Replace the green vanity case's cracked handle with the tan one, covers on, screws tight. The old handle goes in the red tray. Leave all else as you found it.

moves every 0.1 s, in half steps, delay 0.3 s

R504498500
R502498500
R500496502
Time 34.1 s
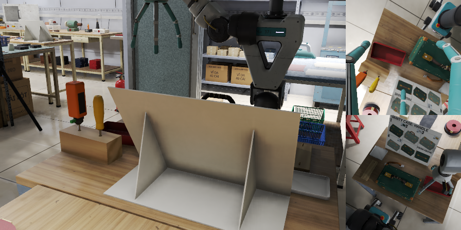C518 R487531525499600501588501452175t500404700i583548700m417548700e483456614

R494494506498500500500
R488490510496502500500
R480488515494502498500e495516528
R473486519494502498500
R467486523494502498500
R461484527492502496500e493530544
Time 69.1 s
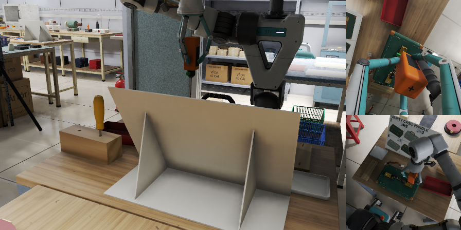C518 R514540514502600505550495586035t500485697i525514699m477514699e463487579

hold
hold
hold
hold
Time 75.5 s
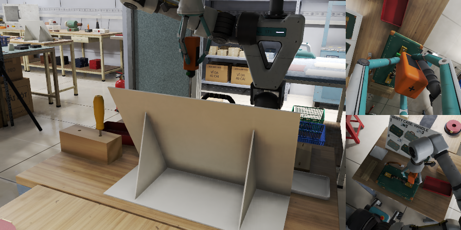C518 R514540514502600505550495586035t500485697i525514699m477514699e463487579

hold
hold
R502502502
hold
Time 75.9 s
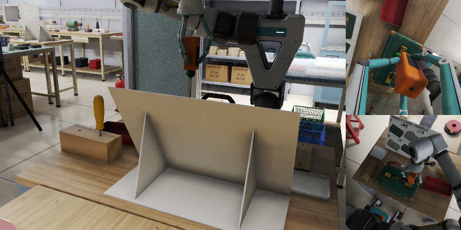C518 R514540514502600505550495586035t500485697i525514699m477514699e463487579

R502500502
R502498500
R502496500
hold
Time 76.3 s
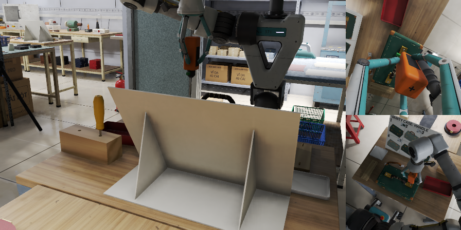C518 R514540514502600505550495586035t500485697i525514699m477514699e463487579

R502494502
R500494502
hold
hold
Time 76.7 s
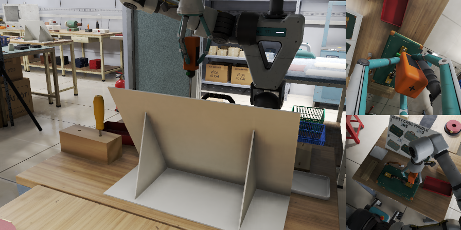C518 R514540514502600505550495586035t500485697i525514699m476514699e463487579

hold
hold
hold
R504498502
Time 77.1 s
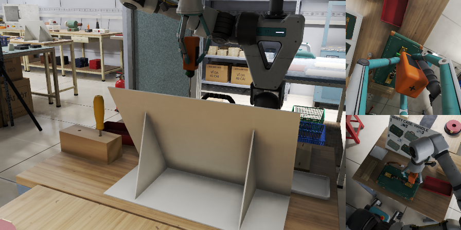C518 R514540514502600505550495586035t500484697i525514699m477514699e463487579

hold
R504500502
R502500500
R502502500
hold
R504500502
R504500502
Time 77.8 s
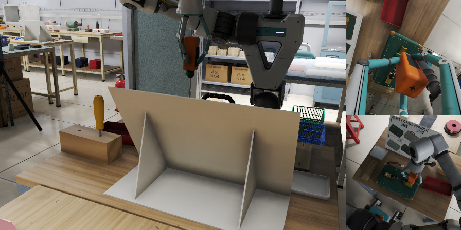C518 R514540514502600505550495586035t500484697i525514699m477514699e463487579

R504500502
R504500500
R504502500
R504500500
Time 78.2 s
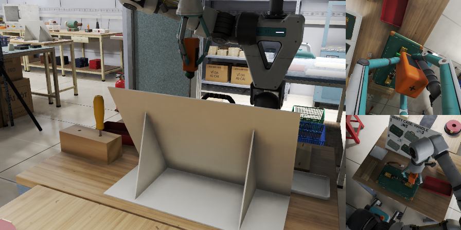C518 R514541514502600505550495586035t500485697i525514699m477514699e462488579

R502496500
R502494500
hold
hold
R504492502
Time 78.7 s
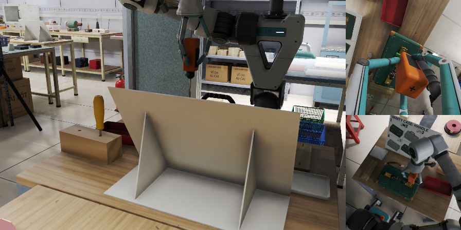C518 R514541514502600505550495586035t500485697i525514699m476514699e462488579

R504488502
R504486502
R504486500
R504488500
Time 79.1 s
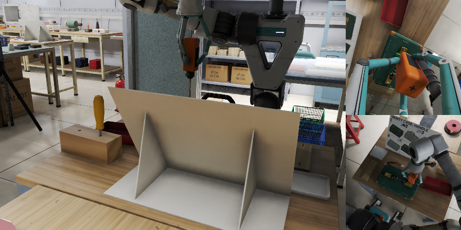C518 R514541514502600505550495586035t500484697i525514699m477514699e462488579

hold
R504494502
hold
hold
